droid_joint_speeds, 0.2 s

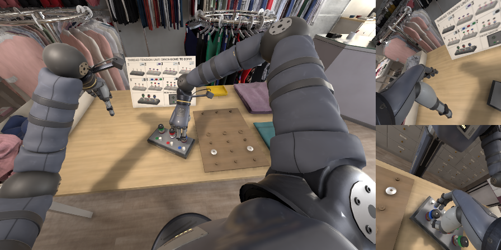R joints -61 145 36 94 -24 67 62, 444 -191 91, 0 0 -100, -74 68 0, 31, tips 15 24 124, 23 70 125, 6 70 125, -10 42 58, -22 41 53. L joints 67 6 -38 92 24 -111 41, 609 47 238, 0 0 -100, -100 0 0, 96, tips 15 12 123, 21 -106 124, 4 -106 125, -13 -107 122, -28 -104 102. Torso joints 655. Base. Camera 120 -37 545, 59 -32 -74, -47 -88 0

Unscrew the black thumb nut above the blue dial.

[0.00, 0.00, 0.00, 0.01, 0.00, -0.01, 0.00, 0.65, 0.000, 0.000, 0.000, 0.000, 0.006, 0.000, 0.005, 0.001, 0.000, 0.000, -0.007, 0.018, 0.000, 0.001, 0.005, 0.00, 0.00, 0.00, 0.00, 0.00, 0.00, 0.00, 0.00, 0.000, 0.000, 0.000, 0.000, 0.000, 0.000, 0.000, 0.000, 0.000, 0.000, 0.000, 0.000, 0.000, 0.000, 0.000, 0.000, 0.000, 0.000, 0.00]
